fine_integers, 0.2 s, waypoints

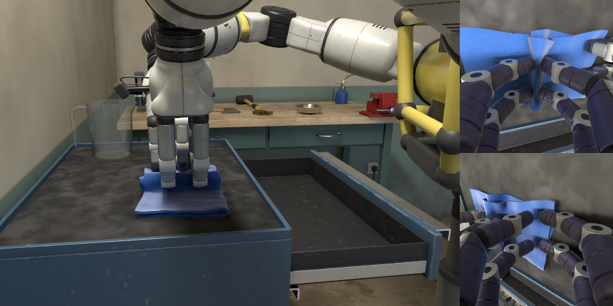R 687 62 995, -19 54 -82, 25 -78 -58, 8, tips 29 -16 234, 29 17 235, -29 17 234, -29 -17 234. L 622 180 1001, 7 -24 -97, 30 -92 25, 5, tips 29 17 234, 29 -14 233, -29 -15 234, -29 15 234. Camera 404 945 1242, 16 -96 -24, -99 -16 0
68721,6242,99545,-25014,-4012,1436,768,2907,-1621,23446,2948,1707,23495,-2948,1696,23440,-2948,-1658,23421,62211,18028,100112,28510,4479,483,518,2917,1724,23407,2948,-1355,23268,-2948,-1547,23401,-2948,1519,23351

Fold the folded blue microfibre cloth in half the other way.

68688,6306,99336,-25006,-4005,1483,1239,2996,-1713,23447,2948,2107,23603,-2948,1825,23466,-2948,-1623,23426,62311,18048,100215,28514,4511,477,2184,2922,2386,23462,2948,-2561,23503,-2948,-2415,23440,-2948,2438,23422
